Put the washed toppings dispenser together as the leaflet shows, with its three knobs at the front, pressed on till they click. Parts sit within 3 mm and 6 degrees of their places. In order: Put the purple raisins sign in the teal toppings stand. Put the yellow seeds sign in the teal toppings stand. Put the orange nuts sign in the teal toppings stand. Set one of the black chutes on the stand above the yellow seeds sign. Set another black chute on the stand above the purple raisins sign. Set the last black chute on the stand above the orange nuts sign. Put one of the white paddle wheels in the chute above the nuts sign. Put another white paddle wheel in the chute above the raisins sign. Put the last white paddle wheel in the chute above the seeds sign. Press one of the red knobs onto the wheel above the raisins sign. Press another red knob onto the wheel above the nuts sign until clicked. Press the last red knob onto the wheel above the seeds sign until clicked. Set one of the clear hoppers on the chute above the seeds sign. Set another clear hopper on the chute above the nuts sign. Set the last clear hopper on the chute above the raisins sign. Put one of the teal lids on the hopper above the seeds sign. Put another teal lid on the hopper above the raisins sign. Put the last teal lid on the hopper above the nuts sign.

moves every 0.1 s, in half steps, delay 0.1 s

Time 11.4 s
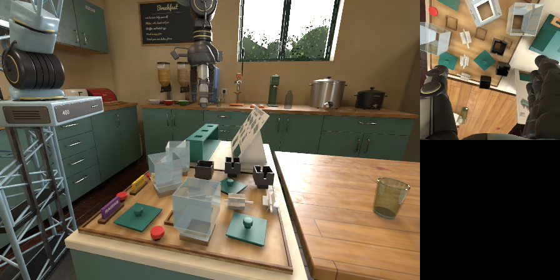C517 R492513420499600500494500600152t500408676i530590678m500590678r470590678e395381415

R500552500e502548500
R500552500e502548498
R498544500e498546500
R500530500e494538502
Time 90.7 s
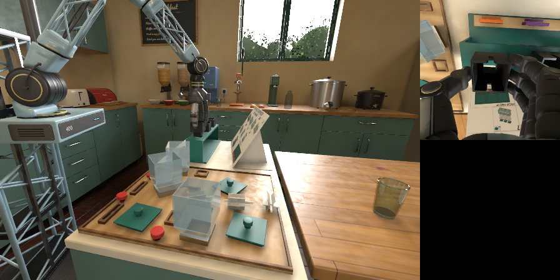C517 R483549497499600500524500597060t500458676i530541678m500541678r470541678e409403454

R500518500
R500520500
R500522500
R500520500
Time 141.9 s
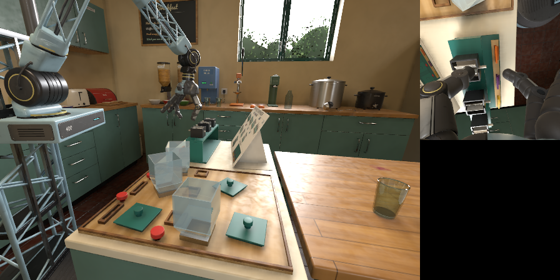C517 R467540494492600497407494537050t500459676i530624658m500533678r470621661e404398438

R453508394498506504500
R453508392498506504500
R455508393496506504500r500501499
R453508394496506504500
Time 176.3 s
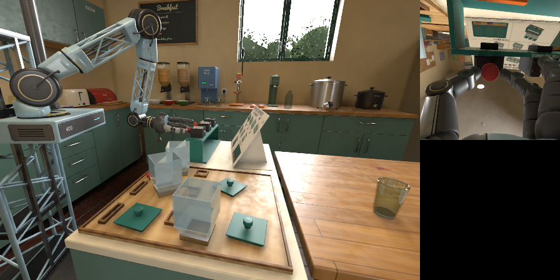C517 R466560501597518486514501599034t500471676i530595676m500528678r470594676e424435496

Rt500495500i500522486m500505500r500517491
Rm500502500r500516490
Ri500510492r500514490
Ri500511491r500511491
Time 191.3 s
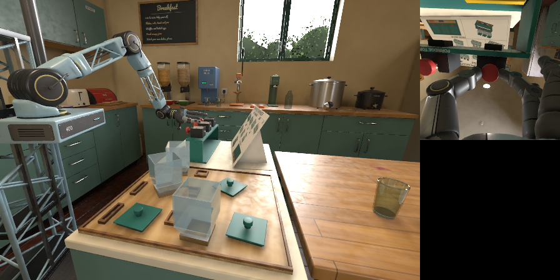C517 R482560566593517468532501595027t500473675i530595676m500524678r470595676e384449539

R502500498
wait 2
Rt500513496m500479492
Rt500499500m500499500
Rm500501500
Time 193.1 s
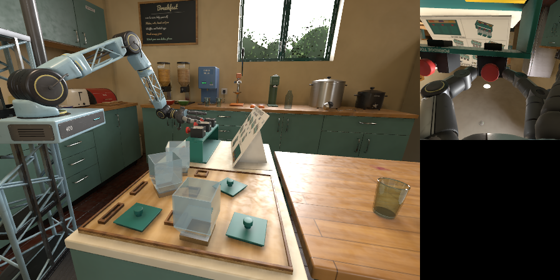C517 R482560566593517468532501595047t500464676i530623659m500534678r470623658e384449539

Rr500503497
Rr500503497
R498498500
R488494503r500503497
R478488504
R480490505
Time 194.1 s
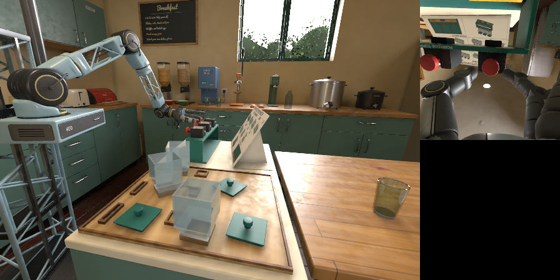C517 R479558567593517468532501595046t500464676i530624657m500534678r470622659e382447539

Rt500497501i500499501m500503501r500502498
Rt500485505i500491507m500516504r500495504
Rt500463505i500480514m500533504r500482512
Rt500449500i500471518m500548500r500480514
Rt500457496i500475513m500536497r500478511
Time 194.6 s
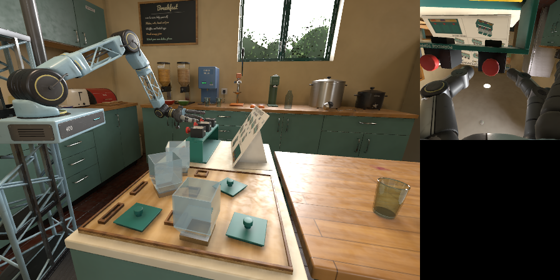C517 R479558567593517468532501595076t500450680i530615664m500550682r470613666e382447539

Rm500521496r500487505
Ri500493503m500511497
Rt500495498i500498501
hold
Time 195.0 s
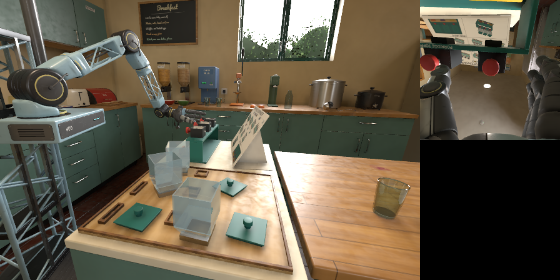C517 R479558567593517468532501595152t500410677i530591677m500587679r470591678e382447539

R500482498t500502499i500495500m500496500r500496500
R500452494t500507499i500492500m500491500r500493500e500462478
R501424480502500504500t500509500i500490500m500489500r500490500
R503410454503500508500t500510500i500490500m500490500r500490500
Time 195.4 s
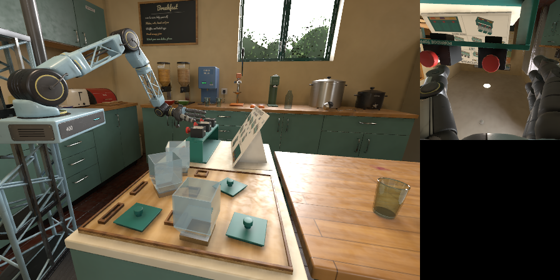C517 R479554567593517468532501595151t500411676i530585678m500585679r470587678e382444537

R503418428505500512500t500509500i500490500m500490500r500490500
R505442404505500516500t500508500i500489500m500490500r500490500
R508468390504502522500t500507500i500495500m500491500r500490500
R508486384504502524500t500506499i500495500m500496500r500496500
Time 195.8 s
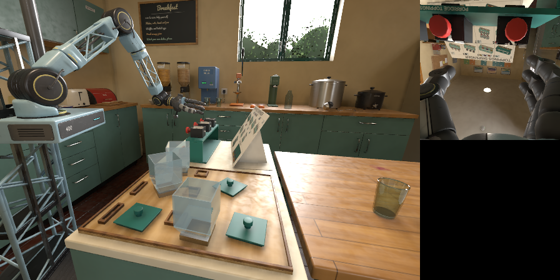C517 R479539554592525470531501595126t500423677i530572678m500572678r470574678e381425523

R508492382504502526500t500507499i500496500m500497500r500496500
R510496382504502526500t500502500i500495500m500497500r500497500
R514496383504502528500t500497500i500499500m500500499r500499500
R518496383502502528500t500499500m500499500r500499500
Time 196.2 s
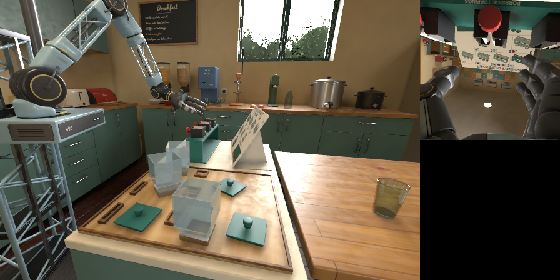C517 R481538531586541470531504595114t500429676i530567678m500567678r470567678e383410506

R522494383502502530500t500502500i500499500r500499500
R526494386502502530500t500513501i500494501m500494501r500494501
R530494384502502530500t500502500i500499500m500500499r500499500
R534496386502502528500t500501500i500501500m500501500r500501500
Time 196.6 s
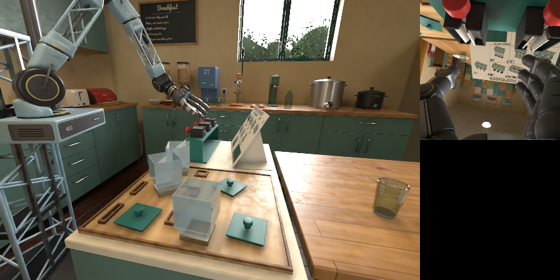C517 R485537508576558470531509595111t500430676i530565678m500565678r470565678e384400488

R536496386502504528500t500497499
R534496386504504528500t500499499
R530494384504504526500i500501500
R524496381506502525500
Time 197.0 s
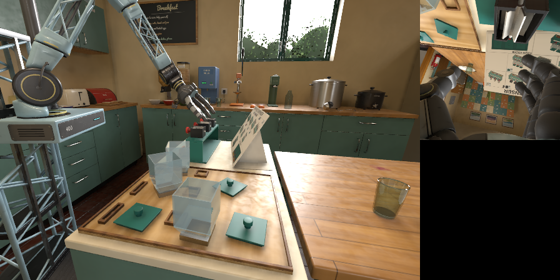C517 R492537485563572470530514594112t500431676i530566678m500566678r470566678e386395473

R516496385506502523500
R510496384506504523500
R502496386507504521500e500490448
R496498387509502519500e495490460
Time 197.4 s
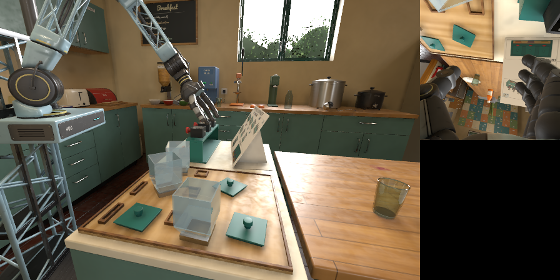C517 R495536462550582472530515594111t500432676i530566678m500566678r470566678e388392459

R488498389509502517500e493490463
R484496387509502515500e495492456
R482498386509502515500e496494450
R484498389509502515500e500496448
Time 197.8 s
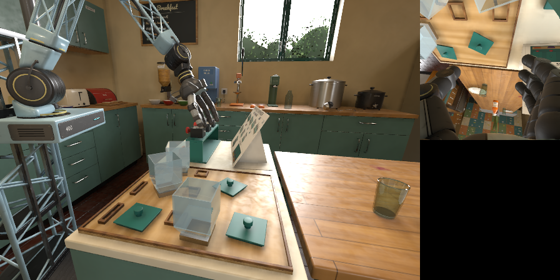C517 R493536439539589476530512595111t500432676i530566678m500566678r470566678e387390451

R486498389511502515500e506498448
R488498387511502513500e510500449
R490500385511500513500e515506453
R494500383511500515500e523512458
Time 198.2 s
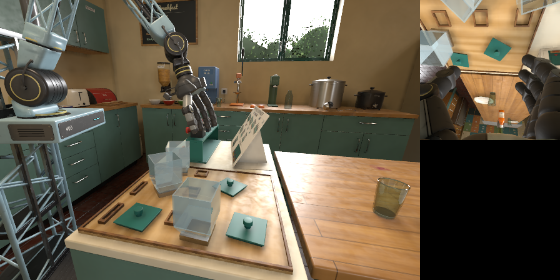C517 R490536417530594483530508595111t500432676i530566678m500566678r470566678e387390440

R496498383513500517500e533516460
R498498382511500517500e539520453
R502498382511500517500e542524445
R504502380511500517500e548530439
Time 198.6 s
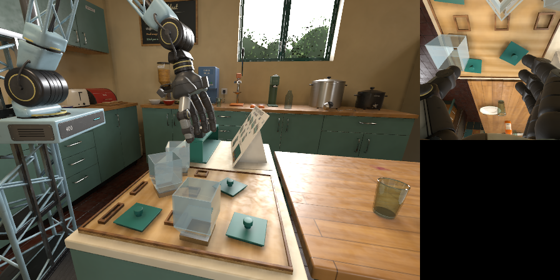C517 R489536394520598491529503596111t500432676i530566678m500566678r470566678e393392431

R506504380509500517500e553536438
R508518388507500519500
R507534400505500518500
R505558422505500514500e558552440
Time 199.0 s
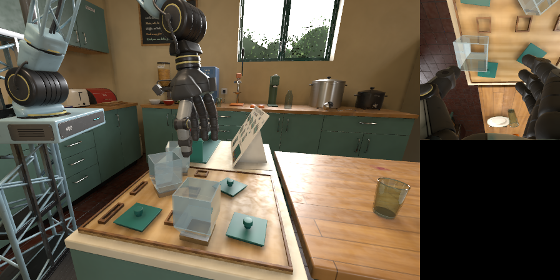C517 R490537370508600498529500596111t500432676i530566678m500566678r470566678e404400419

R504574444503500508500e552550448
R500578468500500504500e543542463
R501570488
R500542498
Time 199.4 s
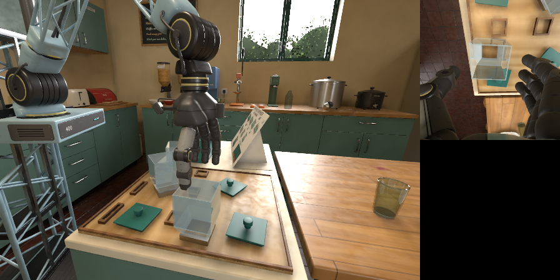C517 R491550358500600501529499596111t500431676i530566678m500566678r470566678e415410408

R500514498500502500500
hold
R500498500500500500500
hold
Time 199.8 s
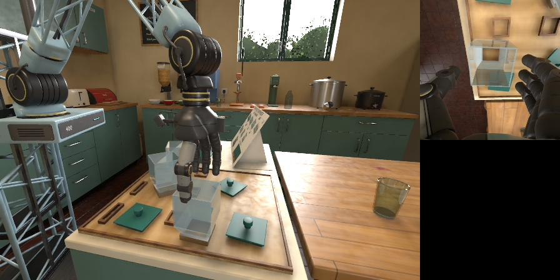C517 R491556358500600500529500596111t500431676i530566678m500566678r470566678e417412407

R500510502
R502530506
R503544508
R504548504
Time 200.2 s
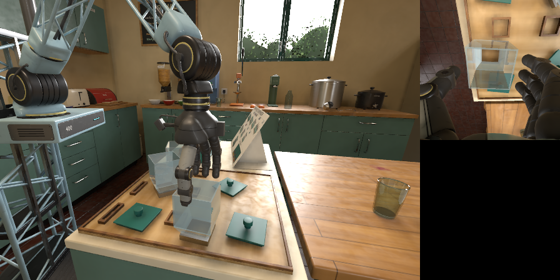C517 R491559358500600500529500596111t500431676i530566678m500566678r470566678e418413406

R500536502
R500518500
hold
hold
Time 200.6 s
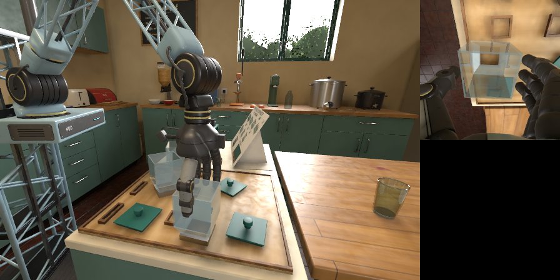C517 R491565358500600500529500596111t500431676i530566678m500566678r470566678e421417405

Rt500504500i500497500m500497500r500497500
Rt500508500i500494500m500494500r500494500
Rt500510500i500491500m500491500r500491500
Rt500510500i500489500m500489500r500489500
Ri500489500m500489500r500489500
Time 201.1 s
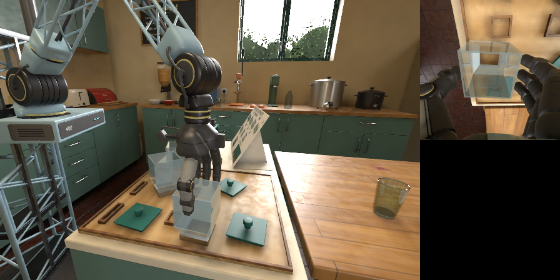C517 R491565359500600500529500596100t500438676i530561678m500561678r470561678e421417405

Rt500497501i500501500m500501500r500501500
Rt500509501i500498500m500498500r500498500
Rt500521499i500493500m500493500r500493500
Rt500526498i500488500m500488500r500489500
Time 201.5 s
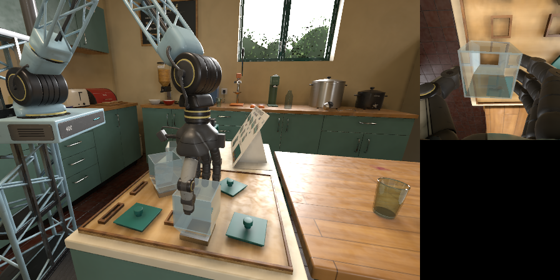C517 R491565359500600500529500596093t500440676i530556678m500556678r470556678e421416405

Ri500487500r500488500
Rt500528496i500481498m500481498r500482498
hold
R500490500
R498468500i500483499m500483499r500484499
R500452500
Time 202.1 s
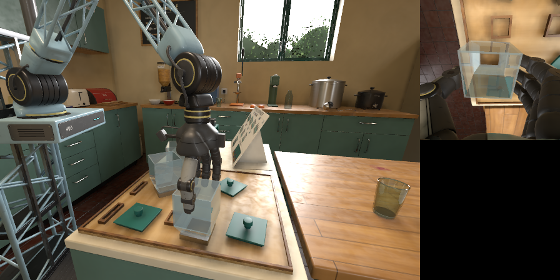C517 R491564359500600500529500596090t500441676i530554678m500554678r470554678e421416405

R500446500
R500460500
hold
R500494500
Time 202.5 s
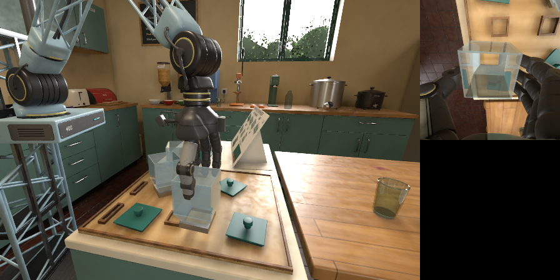C517 R491555359500600500529500596090t500441676i530554678m500554678r470554678e417412407

hold
hold
R499466508
R501434520
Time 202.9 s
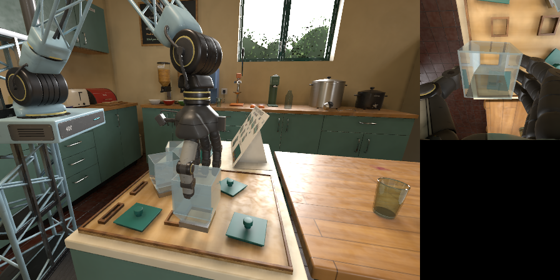C517 R491555359500600500529500596090t500441676i530554678m500554678r470554678e417412407

R502418550e465460546
R502430578
R507450605
R504464615
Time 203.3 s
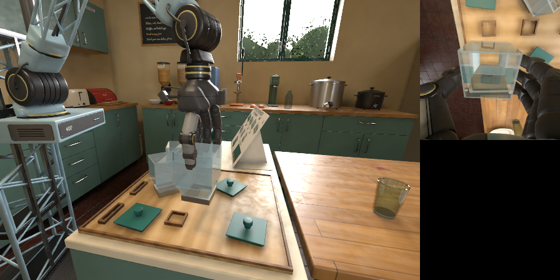C517 R492541370500600500529500596090t500441676i530554678m500554678r470554678e410405414

R506474619500498500500
R506476619
R506474619
R504474617
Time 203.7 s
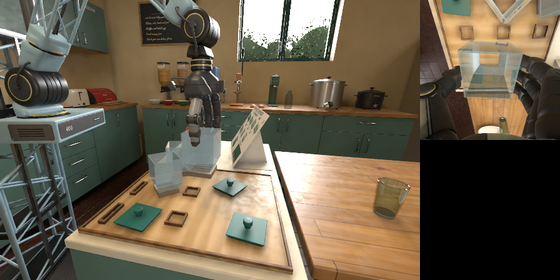C517 R493535394501600500528500596090t500441676i530554678m500554678r470554678e405399425

R506474617
R506476619e483488549
R506474619502498500500e483490549
R506474619
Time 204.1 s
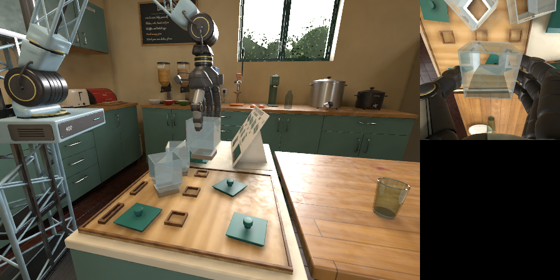C517 R493530417500600499528500596090t500441676i530554678m500554678r470554678e400396435

R506474617
R506474617
R506474619500498500500
R504474619
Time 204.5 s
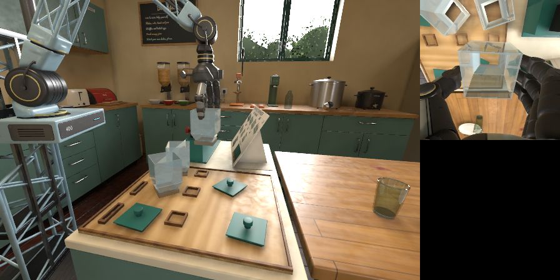C517 R495525441500600500528500596090t500441676i530554678m500554678r470554678e397395443

R504474617
R506474617
R506476617
R506476617
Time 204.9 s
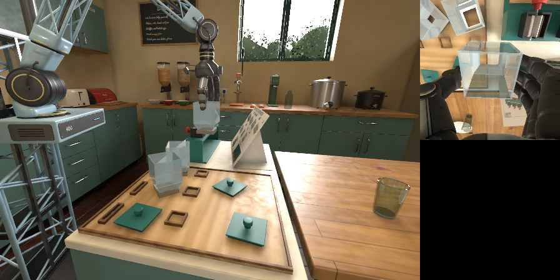C517 R495520465500600499527501596090t500441676i530554678m500554678r470554678e395394451

R504474617502498500500
R506472619
R506474619e505512546
R506476617
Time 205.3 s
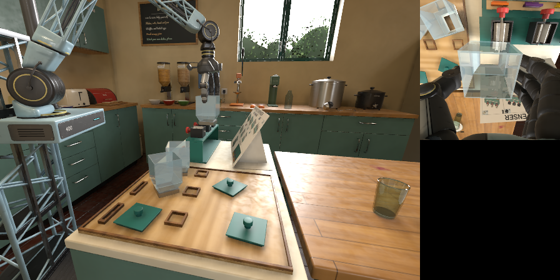C517 R496515488500600499526500596090t500441676i530554678m500554678r470554678e396396458

R504476619500498498500
R504474617
R504476617
R506476617
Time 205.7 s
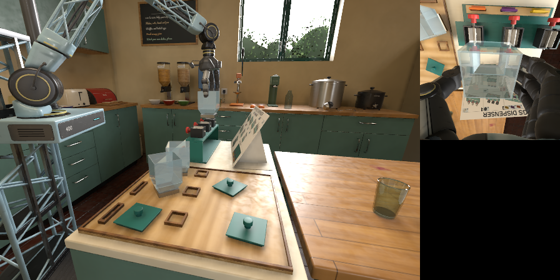C517 R497510512501600499525501597090t500441676i530554678m500554678r470554678e398399468

R504476617
R504474617502498500500
R504474617
R506476617
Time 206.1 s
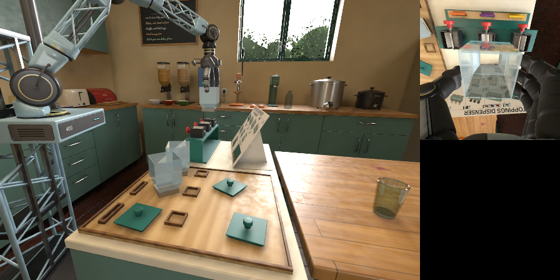C517 R498506536501600499525501597090t500441676i530554678m500554678r470554678e401405478

R506482619
R504498611
R502540580e518544555
R503580548
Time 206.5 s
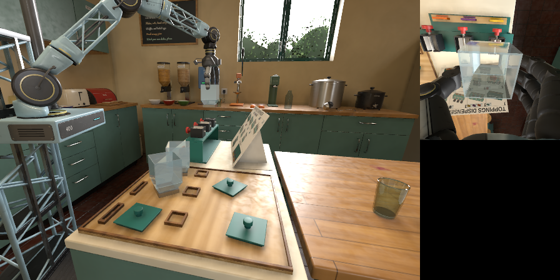C517 R499504559500600499525501597090t500441676i530554678m500554678r470555678e407414489

R501592518500498498500
R500578504
R498544496
R500516496
